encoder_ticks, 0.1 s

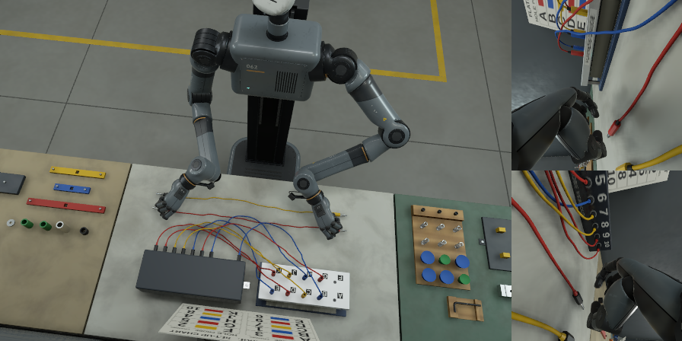R joints -8 14 -19 103 -51 -67 27, 505 -348 45, 6 -72 -69, 97 -11 20, 13, tips 17 26 107, 26 67 109, 6 44 75, -13 41 67. L joints 33 57 -78 111 -7 -101 75, 499 296 41, 3 71 -71, -97 -16 -20, 12, tips 17 -26 107, 26 -66 109, 6 -44 75, -13 -41 67. Torso joints 730. Base. Camera 965 22 1394, -44 -3 -90, -12 99 3
1955,2206,1837,3221,1468,1284,2354,13,17,26,107,26,67,109,6,44,75,-13,41,67,2429,2691,1158,3312,1963,903,2902,12,17,-26,107,26,-66,109,6,-44,75,-13,-41,67,730,0,0,2048

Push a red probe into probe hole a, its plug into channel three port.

1956,2202,1838,3207,1458,1281,2368,13,17,26,107,26,67,109,6,44,74,-13,41,67,2433,2687,1148,3301,1962,903,2905,12,17,-26,107,25,-66,109,6,-44,74,-13,-40,66,730,0,0,2048
